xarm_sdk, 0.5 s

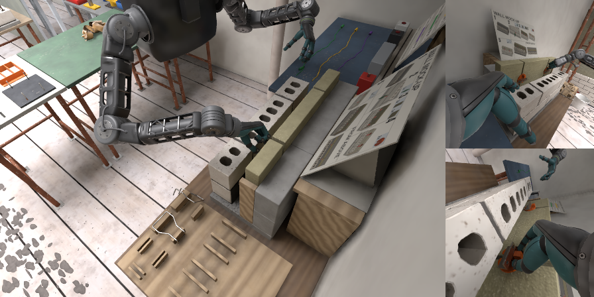R 565 -98 984, 66 12 -74, -17 99 1, 13, tips 15 27 124, 15 67 125, 6 43 69, -10 41 64. L 323 370 1040, -13 -70 -70, -96 27 -9, 96, tips 15 12 123, 21 -106 124, 4 -106 125, -13 -107 122. Base. Camera 905 -542 1672, -50 39 -78, 67 74 -6
right.set_servo_cartesian([565.4, -98.3, 983.8, 179.0, 41.9, -171.1])
right.set_gripper_position(113)
right.move_thumb(14.8, 27.3, 124.0)
right.move_index(15.2, 66.7, 125.5)
right.move_middle(6.4, 43.4, 69.3)
right.move_ring(-10.0, 40.6, 63.5)
left.set_servo_cartesian([323.3, 370.5, 1040.3, -172.8, -44.9, -111.1])
left.set_gripper_position(850)
left.move_thumb(15.1, 12.0, 123.1)
left.move_index(21.1, -105.7, 124.2)
left.move_middle(4.0, -106.2, 125.3)
left.move_ring(-12.5, -106.9, 121.5)
base.move(0.0, 0.0, 0.0)

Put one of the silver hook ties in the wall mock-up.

right.set_servo_cartesian([519.4, -120.7, 1026.2, 178.4, 42.0, -171.6])
right.set_gripper_position(116)
right.move_thumb(14.8, 26.7, 124.2)
right.move_index(15.2, 66.1, 125.4)
right.move_middle(6.4, 43.0, 73.3)
right.move_ring(-10.1, 40.5, 65.0)
left.set_servo_cartesian([323.1, 370.3, 1040.2, -172.8, -44.9, -111.1])
left.move_thumb(15.0, 12.0, 123.1)
left.move_index(21.1, -105.6, 124.2)
base.move(0.0, -0.1, 0.0)
